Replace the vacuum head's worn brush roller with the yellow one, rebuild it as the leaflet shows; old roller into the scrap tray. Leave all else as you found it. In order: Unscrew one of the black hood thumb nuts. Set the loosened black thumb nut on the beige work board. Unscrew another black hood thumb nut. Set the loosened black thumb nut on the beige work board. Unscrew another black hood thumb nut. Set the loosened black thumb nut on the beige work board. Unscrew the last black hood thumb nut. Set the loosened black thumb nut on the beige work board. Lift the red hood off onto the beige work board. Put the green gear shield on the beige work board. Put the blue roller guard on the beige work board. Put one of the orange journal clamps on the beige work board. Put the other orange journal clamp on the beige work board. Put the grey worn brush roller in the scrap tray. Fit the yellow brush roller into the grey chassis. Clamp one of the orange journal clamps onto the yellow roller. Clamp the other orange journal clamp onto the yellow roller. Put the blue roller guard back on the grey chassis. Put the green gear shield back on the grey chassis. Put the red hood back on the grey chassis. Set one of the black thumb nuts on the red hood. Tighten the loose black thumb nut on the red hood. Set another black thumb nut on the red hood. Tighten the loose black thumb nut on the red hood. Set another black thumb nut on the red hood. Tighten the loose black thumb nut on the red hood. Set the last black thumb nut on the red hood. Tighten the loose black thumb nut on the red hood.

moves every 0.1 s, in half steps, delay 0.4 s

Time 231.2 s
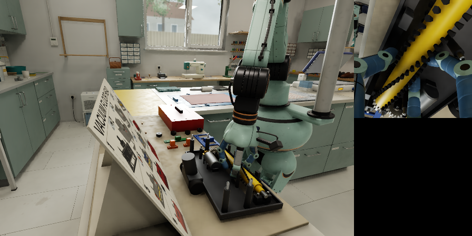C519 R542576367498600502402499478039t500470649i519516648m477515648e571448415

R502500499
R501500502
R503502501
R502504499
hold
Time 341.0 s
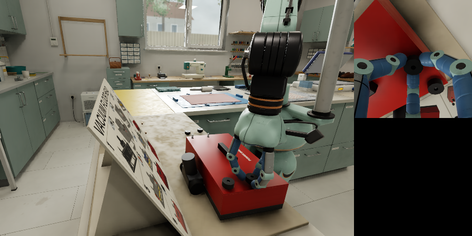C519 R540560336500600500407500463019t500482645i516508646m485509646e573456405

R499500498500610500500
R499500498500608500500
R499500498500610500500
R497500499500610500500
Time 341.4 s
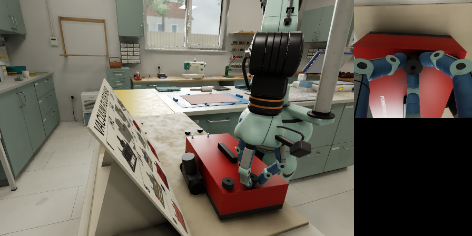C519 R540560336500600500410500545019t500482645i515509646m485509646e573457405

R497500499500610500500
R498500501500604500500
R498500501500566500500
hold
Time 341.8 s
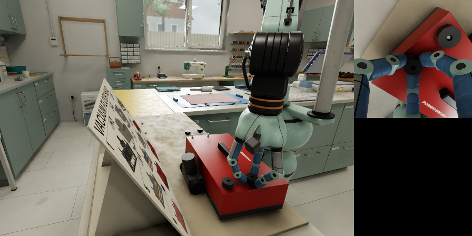C519 R540560336500600500471500596019t500482645i515509646m485509646e573457405

hold
hold
R498498501t500506497i492495496m508496496
R496496500t500501500i499500500m501500500
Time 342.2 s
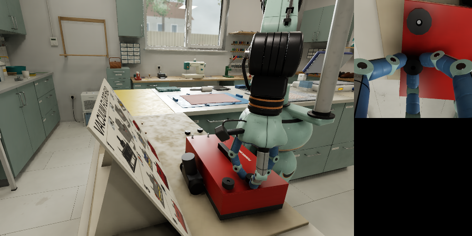C519 R540560336501600500521500598020t500482645i515509646m485508646e573457405

R496496500501496502500t500498500i502501500m498501500
R496498502501486502500t500496500i504502500m497502500
R498498501500450500500t500494500i506503500m496503499
R498500501500412500500t500494500m496503499
R500500500500394500500t500497501
R502500499500390500500m498501500
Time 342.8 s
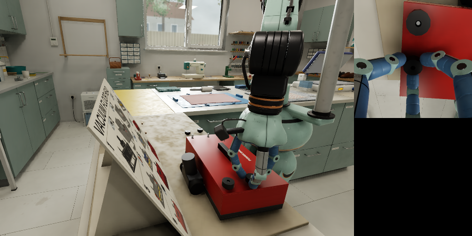C519 R539559336500600500512500599027t500479646i518511646m481510647e573457405

R502500499500390500500
R501500502500392500500i501500500m500500501
R498500501499390498500t500499500
R498500501499390498500
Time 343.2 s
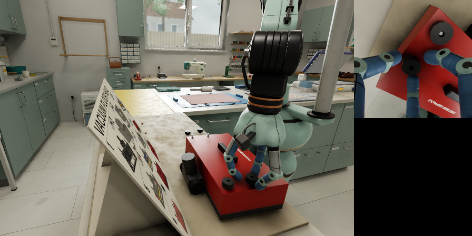C519 R539559336500600500447500585035t500475647i522513646m478513646e573457405

R500500500500390500500
R502500499500390500500
R502500499500388500500
R500500500500390500500
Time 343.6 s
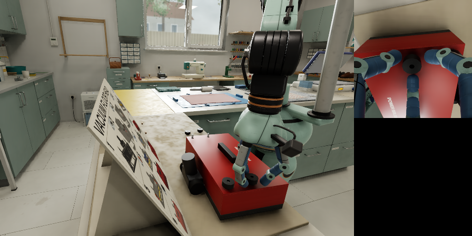C519 R539559336500600500402500520036t500474647i523513646m477513647e573456405

R500500500500392500500
R500500500500392500500
R500500500500392500500
R500500500500392500500
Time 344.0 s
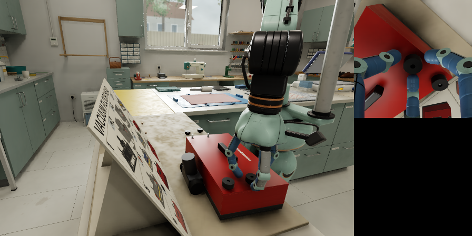C519 R539559336500600500425500433036t500474647i523513646m477513647e573456405

R500500500500392500500
R500500500500390500500
R500500500500390500500
R499500498500390500500
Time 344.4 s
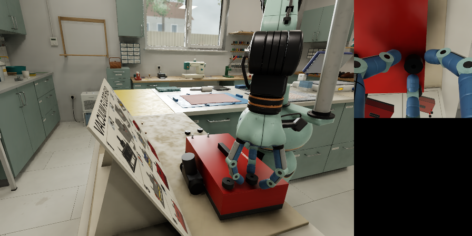C519 R539559336500600500497500400036t500474647i523513646m477513647e573456405

R499500498500390500500
R500500500500390500500
R501500502500390500500
R501500502500392500500
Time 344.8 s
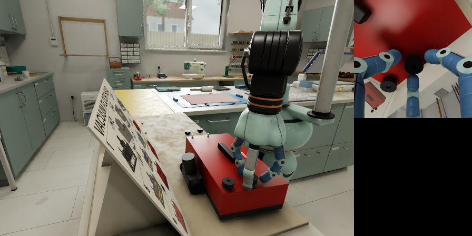C519 R539559336500600500563500423036t500474647i523513646m477513647e573457405

R500500500498390501500
R502500499498390501500
R500500500500392500500
R500500500500398500500
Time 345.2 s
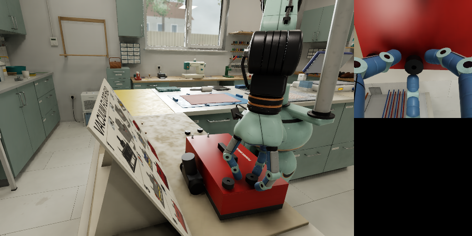C519 R539559336500600500600500504036t500474647i523513646m477513647e573457405

R500500500500438500500
R500500500500478500500
hold
hold
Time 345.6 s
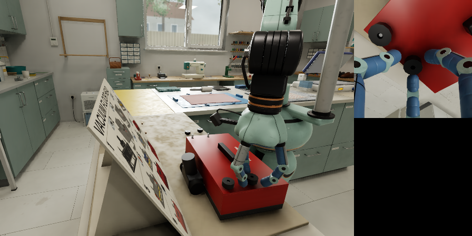C519 R540559336500600500574500567036t500474647i523513646m477513647e573457405

Rt500505500i496498500m505497500
hold
R500500500500502500500t500505500i496498500m505497500
Rt500505500i496498500m505497500
R500500500500502500500t500505500i496498500m505497500
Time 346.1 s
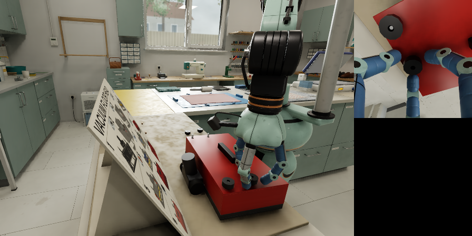C519 R539559336500600500567500574035t500475647i522512646m478512647e573457405

R500500500500510500500t500505500i496498500m501500499
R500500500500548500500t500500499i498499500
R498500501500588500500t500506497i494497497m509494496
R500500500500606500500t500510495i489494494m514490493
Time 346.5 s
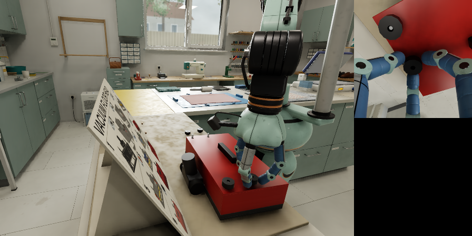C519 R540559336500600500568500574024t500481647i518510647m483510647e573457405

R500498500501608502500t500514494i484491491m519487490
R498498501500610500500m518487490
R498498501500610500500m517487490
R498498501500610500500i484492491
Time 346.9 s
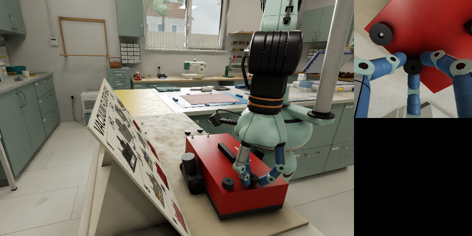C519 R540559336500600500596500528021t500482646i516509646m484511647e573456405

R500500500500610500500m516486490
R498500501500610500500
R498500501500608500500
R498500501500610500500
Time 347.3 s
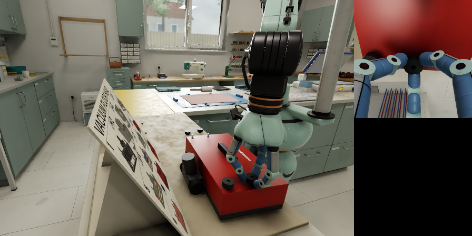C519 R540559336500600500586500449020t500483646i516509646m485511647e573456405

R498500501500610500500
R498500501499608498500
R498500501499610498500
R498500501502610499500
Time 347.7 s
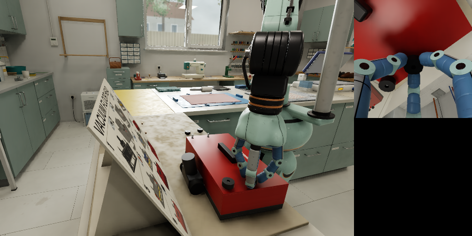C519 R540559336500600500530500405020t500483646i516509646m485510647e573456405

R498500501502610499500i483493491m515486490
R498500501500610500500
R498500501498610501500
R498500501500610500500
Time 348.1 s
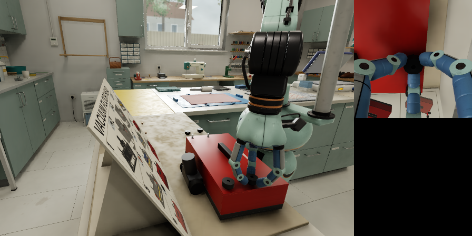C519 R540559336500600500451500413019t500483647i516508646m485510647e573457405

R498500501500608500500
R498500501500610500500
R501500502500612500500
R498500501500608500500
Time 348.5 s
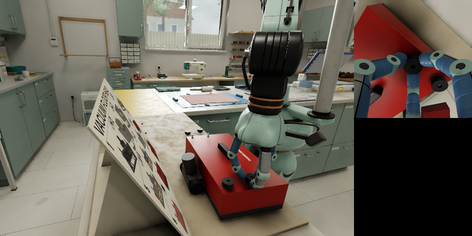C519 R540559336500600500401500487019t500482647i515509646m485509647e573457405

R498500501500608500500
R500500500500610500500t500514493i485493492m515487491
R500500500500610500500
R500500500501610502500
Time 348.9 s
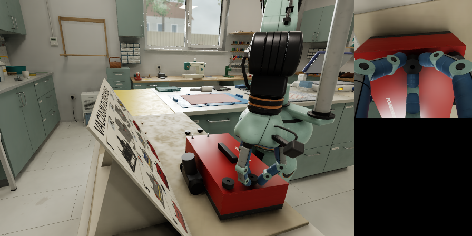C519 R540560336500600500423500563019t500482647i515509646m484509647e573457405

R500500500501602502500
R500500500500564500500i487492492
R500500500500524500500
Rt500512495i490493494m514489492
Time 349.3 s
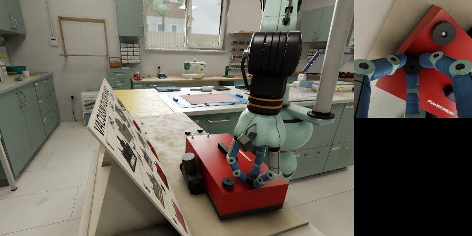C519 R539560336500600500483500599019t500482647i514509646m484508647e573456405

Rt500510496i492494496m512490494
Rt500508497i494496497m509493496
R500500500500498500500t500503499i498499499m503497499
Rt500499500i500501500m499500500
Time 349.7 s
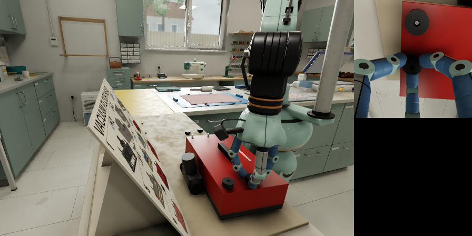C519 R540560336500600500522500597019t500482647i514509646m484508647e573456405

R500500500500496500500t500497500i502501500m498501500
R499500498500488500500t500495499i504502499m496502499
R499500498500452500500t500493499i508504500m494504499
R500500500500412500500t500495499i506502500m495504499
R500500500500396500500t500498500m498502500
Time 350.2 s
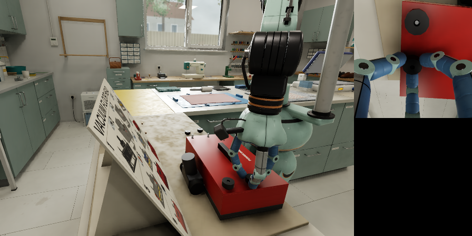C519 R540559336500600500521500598023t500480647i515510646m482509648e573456405

R500500500500392500500m500501500
R500500500500390500500
R500500500500390500500i500500501
R500500500500390500500
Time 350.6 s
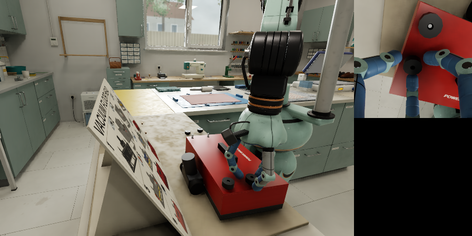C519 R540559336500600500467500595036t500474646i522513646m477513647e573457405

R500500500500390500500
R500500500500390500500
R497500499500392500500
R498500501500392500500
